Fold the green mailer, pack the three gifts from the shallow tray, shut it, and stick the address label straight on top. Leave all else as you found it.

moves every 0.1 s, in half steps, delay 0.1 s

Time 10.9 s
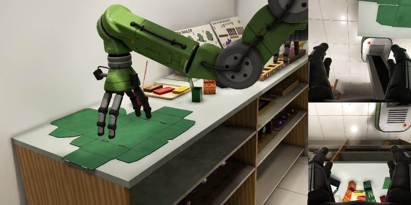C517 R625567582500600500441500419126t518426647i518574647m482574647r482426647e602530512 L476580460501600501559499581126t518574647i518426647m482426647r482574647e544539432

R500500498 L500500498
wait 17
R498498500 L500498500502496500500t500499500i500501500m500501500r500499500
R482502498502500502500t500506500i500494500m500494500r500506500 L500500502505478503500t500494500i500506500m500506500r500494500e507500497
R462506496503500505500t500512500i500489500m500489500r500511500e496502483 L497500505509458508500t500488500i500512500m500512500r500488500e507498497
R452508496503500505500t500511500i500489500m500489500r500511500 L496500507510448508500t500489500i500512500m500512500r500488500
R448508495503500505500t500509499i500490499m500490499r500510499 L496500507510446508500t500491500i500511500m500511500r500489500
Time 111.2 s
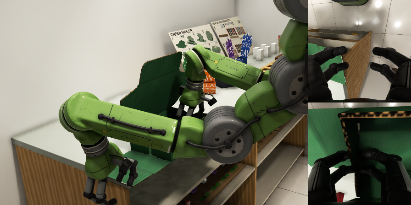C517 R524615540486597520439507421000t517489630i518504629m482502628r482487629e600572496 L469618436518595523441530425047t518532631i518469631m482469630r482531631e532570411

hold
hold
hold
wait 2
L504536499
L507572495500498500500
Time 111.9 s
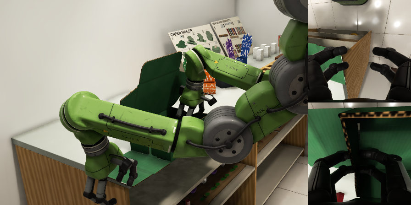C517 R524615540486597520439507421000t517489630i518504629m482502628r482487629e600572496 L469618436518596523440529425047t518532631i518469631m482469630r482531631e532571411

L509590494
L513586495
L521576507502498502500
L529554518
L525504526500498502500
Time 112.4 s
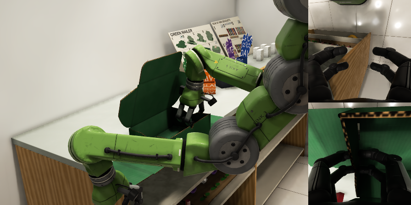C517 R524615540486597520439507421000t517489630i518504629m482502628r482487629e600572496 L472640436518595524441530425047t518532631i518469631m482469630r482531631e537578410

L521458527
L513424527
L510416531m500499500
Re500504500 L506416540e489472514
L504422550500500498500
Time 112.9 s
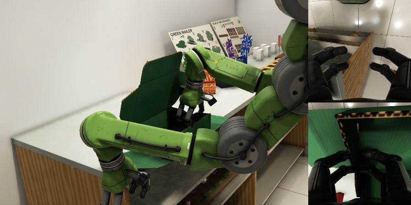C517 R524615540486597520439507421000t517489630i518504629m482502628r482487629e600572496 L476626443517596524442529424047t518532631i518469631m482470630r482531631e539575412

L500426557
L497434554
L496456536
Lm500498500
hold
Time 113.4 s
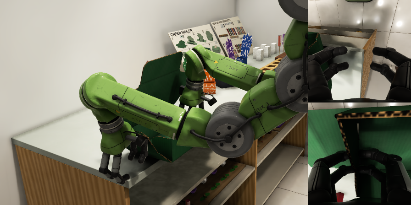C517 R524615540486597520439507421000t517489630i518504629m482502628r482487629e600572496 L476611455518596524442529424047t518531631i518469631m482469630r482531631e535570417

hold
hold
L502524480
L505550458500498500500
Rt502520482i499475481m499479484r499526481 L505564446500496500500
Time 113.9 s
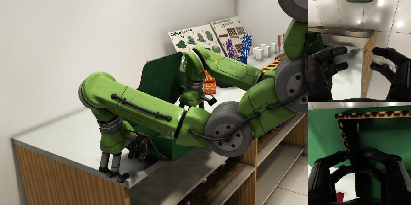C517 R524615540486597520440507421000t517489630i518504629m482502628r482487629e600572496 L476615452518595524442530424047t518531631i518469631m482468630r482531631e537572415

L500560445
L485548444m500500501
Ri499475480m499479484r499526481 L471528443
L472476457497500503500m500501500
Ri499475480m499479484r499526481 L483426476495500505500
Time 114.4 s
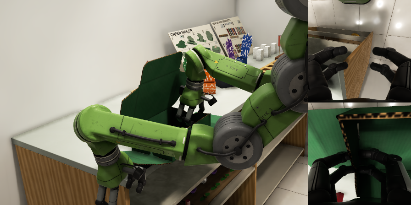C517 R524615540486597519440507420000t517490629i518504629m482502628r482487629e600572496 L472626438518595524443530423047t518532631i518469631m482468631r482531631e536573411

Ri499475480m499479484r499526481 L503398505494498511500
Ri499475480m499479484r499526481 L520396529497498516500
Ri499475479m499479484r499526481 L538410553501498523500
Ri499475479m499479484r499526481 L545426569504498528500
Ri499475479m499479484r499526481 L549438584506496530500
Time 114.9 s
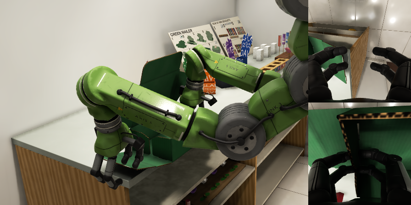C517 R524615540486597519440507420000t517490629i518504629m482502628r482487629e600572496 L475603443503597523441520422047t518532631i518469631m482469631r482531631e544571412

Ri499475479m499479484r499526481 L551442595508496530500
Ri499475479m498479484r498526481 L553448597508496530500
Ri498475479m498479484r498526481 L553450595510496531500
Ri498475479m498479484r498526481 L552450591510498531500
Ri498475479m498479484r498526481 L551452589510498531500
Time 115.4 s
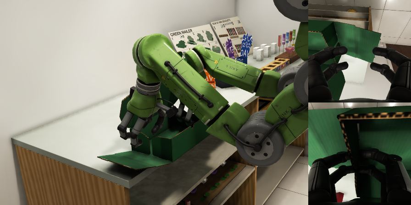C517 R524615540486597519440507420000t517490629i518504629m482502628r482487629e600572496 L487589467475593528440508420047t518531631i518469631m482469631r482531631e555577415

Ri498475479m498479484r498526481 L546456590508496528500
Ri498475479m498479484r498526481 L542460593509498526500
Ri498474479m498479484r498526481 L528468600510498522500
Ri498474479m498479484r498526481 L512476605509500516500
Ri498474479m498479484r498526481 L495484599508500512500
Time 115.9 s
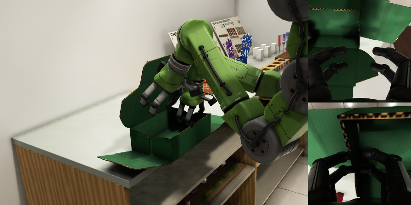C517 R524615540486597519440507420000t517490629i518504629m482502628r482487629e600572496 L496579492453582533442499419047t518531631i518469631m482469631r482531631e556577424

Ri498475479m498479484r498526481 L480492584507500508500
Ri498475479m498479484r498526481 L465494560
Ri498474479m498479484r498526481 L454494541
Ri498474479m498479484r498526481 L451494530
Ri498474479m498479484r498526481 L453496531
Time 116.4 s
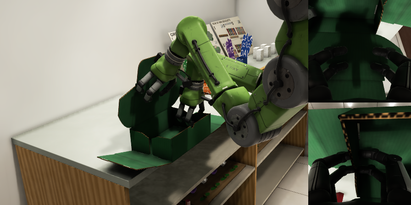C517 R524615540485597519440507420000t517490629i518504629m482502628r482487629e600572496 L489577510449579535442499419047t518531631i518469631m482469631r482531631e550574436

Ri498474479m498479484r498526481 L452496535
Ri498474479m498479484r498526481 L456498536
Ri498474479m498479484r498526481 L471496522
Ri498474479m498479484r498526481 L491498506
Ri498474479m498479484r498526481
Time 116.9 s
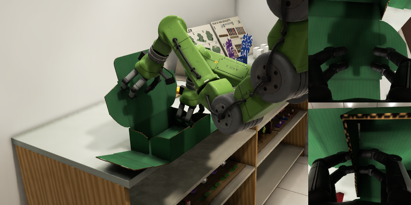C517 R524615540486597519440507421000t517491629i518504630m482502628r482487629e600572496 L479576518450579535442499419047t518532631i518469631m482469630r482531631e544570442

Ri498474478m498479483r498526480
Ri498474478m498479483r498526480
Ri498474478m498479483r498526480
Ri498474479m498479484r498526481 L500500498
Ri498474479m498479484r498526481
Ri498474478m497479483r497526481
Ri498474478m497479483r497526481
Ri498474478m497479483r497526481
Ri497474478m497479484r497526481
Ri497474478m497479484r497526481 L493504505500502500500
Ri497474478m497479484r497526481 L478508516
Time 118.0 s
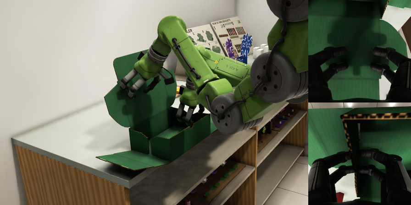C517 R524615540486597519440507421000t517491629i518504630m482502628r482487629e600572496 L479576518449579536442499419047t518531631i518469631m482469630r482531631e544570442

Rt503519483i497474478m497479484r497526481 L466512525500502500500
Ri497474478m497479484r497526481 L461512529m500500501
Ri497474478m497479484r497526481 L486506509500502500500
Rt504518482i497474477m497479483r497526481 L530498476
Ri497474477m497479483r497526481 L563492452
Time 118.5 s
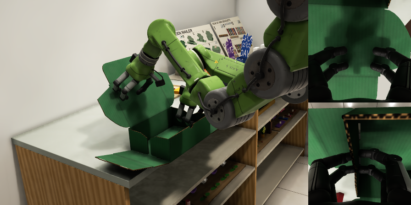C517 R524615540485597519439507421000t516491629i518505630m482502628r482487629e600572496 L473578522450579536440499420047t518531631i518469631m482469631r482531631e542569443

Ri497474478m497479484r497526481 L575490446
Ri497474478m497479483r497526480 L571490444m500499500
Ri497474478m497479483r497526480 L565494436498500498500
Ri497474479m497479484r497526481 L545502422495500495500
Rt504519484i497474479m497479483r497526481 L520512404492500490500
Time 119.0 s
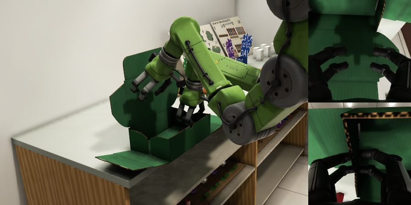C517 R524615540486597519439507421000t516490628i518504629m482502628r482487629e600572496 L490576507451579537440500420047t518531631i518469631m482469631r482531631e552575431

Ri497474479m497479483r497526481 L500520394491498486500
Ri497474479m497479483r497526481 L490526394489500483500
Rt504518483i497474478m497479483r497526481 L485530397490502481500
Ri497474478m496479483r496526481 L479532399491502476500
Ri497474478m496479483r496526480 L470536402490502469500
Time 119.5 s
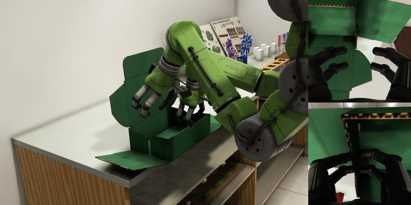C517 R524615540486597519439507421000t516491628i518504629m482502628r482487629e600572496 L489583480462587531439502421047t518531631i518469631m482469631r482531631e554577418

Ri497474478m496479482r496526480 L461540404491504465500
Ri496474479m496479483r496526481 L457540405493504466500
Ri496474479m496479483r496526481 L455538404493504466500
Rt504519484i496474479m496479483r496526481 L453536404493504466500
Ri496474478m496479482r496526480 L451536404493504466500
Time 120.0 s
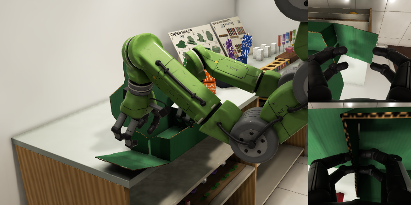C517 R524615540486597519439507421000t516490628i518504629m482502628r482487629e600572496 L479593455491596526439516423047t518531631i518469631m482469631r482531631e545571414

Ri496474478m496479482r496526480 L456546409493504468500
Ri496474478m496479482r496526480 L468566420494504472500
Ri496474478m496479482r496526480 L482584441496502479500
Ri496474478m496479482r496526480 L495600468501500488500
Ri496474478m496479482r496526480 L502584490
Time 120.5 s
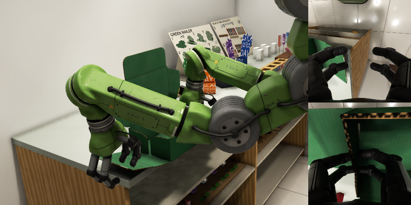C517 R524615540486597519439507421000t516490628i518504629m482502628r482487629e600572496 L471610436517596523442529424047t518531631i518469631m482469631r482531631e534568410

Rt504518484i496474478m496479482r496526480 L504544501500500500500
Ri496474478m496479482r496526480 Le511468498
Ri496474478m496479482r496526480 Le511462498
Ri496474478m496479482r496526480 Le511462498
Ri496474478m495479482r495526480 Le509464498
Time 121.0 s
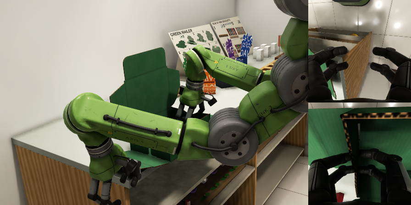C517 R524615540486597519439507421000t516490628i518504629m482502628r482487629e600572496 L471618435518595524442530424047t518531631i518469631m482468631r482531631e535571410

Ri496474478m495479482r495526480 Le509462498
Ri496474478m495479482r495526480 Le509462498
Ri495474478m495478482r495526480 L504498501
Ri495474478m495478482r495526480
Rt504518485i495474478m495478482r495526480
Ri495474478m495478482r495526480
Ri495474478m495478482r495526480 L500506500
Ri495474477m495478481r495526479 L498538502
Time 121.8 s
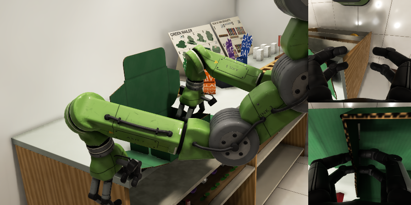C517 R524615540486597519439507421000t516490628i518504629m482502628r482487629e600572496 L471618435518595524442530424047t518531631i518469631m482468631r482531631e535572410

Ri495474477m495478481r495526479 L499568504
Ri495474477m495478481r495526479 L505576513
Ri495474477m495478481r495526479 L512558521502500502500
Ri495474477m495478481r495526479 L520512533
Ri495474477m495478481r495526479 L526468540
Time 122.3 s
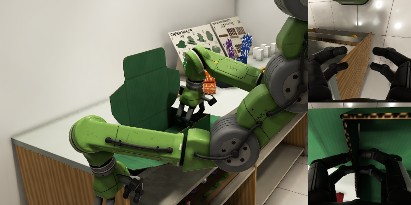C517 R524615540486597519439507421000t516490628i518504629m482502628r482487629e600572496 L472633439519595524442530424047t518531631i518469631m482468631r482531631e537576411

Ri495474477m495478481r495526479 L521436543
Ri495474477m495478481r494526479 L515424544
Ri495474477m495478481r494526479 L504420548
Ri495474477m494478481r494526479 L500422555
Ri495474477m494478481r494526479e500502500 L500428566500502498500m500501500e474460527
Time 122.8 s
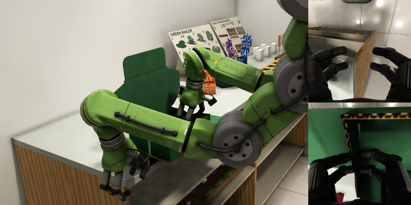C517 R524615540486597519439507421000t516490628i518504629m482502628r482487629e600572496 L476616450517596524442529424047t518531631i518469631m482469631r482531631e537572415

Ri495474477m494478481r494527479 L503432572
Rt504517485i495474477m494478481r494527479 L511438574502500498500
Ri495474477m494478481r494527479 L521444576505500497500
Ri495474476m494478480r494526479 L527450573505500497500
Ri495474477m494478481r494526479 L530454572503500497500
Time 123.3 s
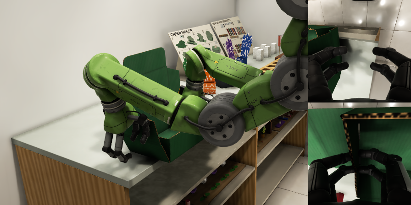C517 R524615540486597519439507421000t516490628i518504629m482502628r482487629e600572496 L479600469519595525442531425047t518531631i518469631m482469631r482531631e533564423

Ri495474477m494478481r494527479 L534462573
Rt504517486i495474477m494478481r494527479 L536474573502500498500
Ri495474477m494478481r494527479 L539498574508500502500m500499500
Ri494474477m494478480r494527479 L539522568513500507500i500499500
Ri494474477m494478481r494527479 L533540556517500514500
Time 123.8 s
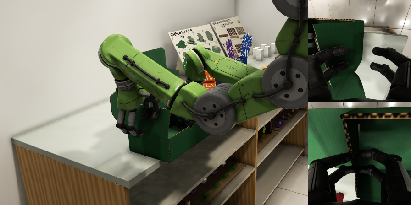C517 R524615540486597519439507421000t516490628i518504629m482502628r482487629e600572496 L487595488519594528442534426046t518531631i518470631m482469631r482531631e534567430

Ri494474476m494478480r494527478 L522546541522500523500
Ri494474476m494478480r494527478 L511544525516498530500
Ri494474476m494478480r494527479 L503540513509496535500i500497501
Ri494474476m494478480r494527479 L498534508502492537500i500497502
Ri494474476m494478480r494527479 L495530503498492538500
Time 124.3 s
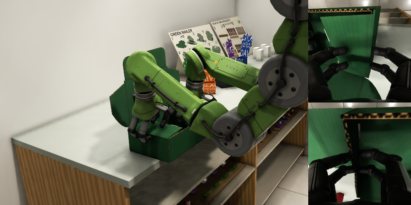C517 R524615540486597519439507421000t516490628i518504629m482502628r482487629e600572496 L490605497497592540435528429047t518532631i518469630m482469631r482531631e547578425

Ri494474476m494478480r494527479 L495526503496490538500
Ri494474476m494478480r494527479 L496524501494488538500
Ri494474476m494478480r494527479 L496524501494486538500
Ri494474476m494478480r494527479 L494524501494486536500i500501501
Ri494474476m494478480r494527479 L496516499495492523500i500502501
